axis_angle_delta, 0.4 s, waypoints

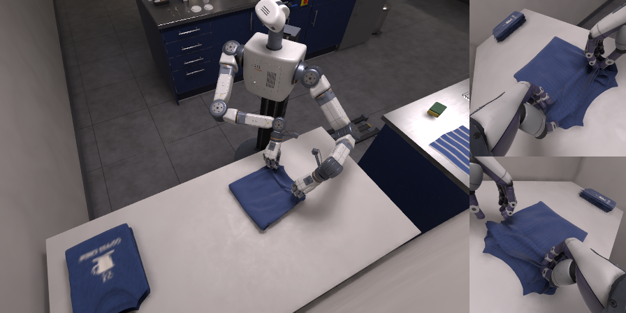R 419 225 62, 2 31 -95, 98 -17 -4, 0, tips 16 43 122, 20 58 124, 4 59 124, -13 54 122, -28 57 109. L 506 386 92, -22 2 -97, -71 69 17, 38, tips 15 -21 124, 21 -73 125, 4 -73 125, -13 -74 122, -27 -76 109. Base. Camera 1190 386 1183, -52 -28 -81, -47 88 0

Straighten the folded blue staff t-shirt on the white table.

right position: -0.2 -0.5 -0.5; rotation: 0.29 -0.84 -0.45 2.0; gripper: 0.0; thumb: 0.0 0.6 -0.2; index: 0.1 -0.4 -0.1; middle: 0.0 -0.2 -0.1; ring: 0.0 0.0 0.0; little: 0.0 0.0 0.0
left position: -0.3 1.5 1.5; rotation: -0.56 -0.72 0.41 4.6; gripper: 4.0; thumb: 0.0 0.1 0.0; index: 0.0 -0.1 0.0; middle: 0.0 0.0 0.0; ring: 0.0 -0.1 0.0; little: 0.0 -0.1 0.0
base: 0.0 0.0 0.0
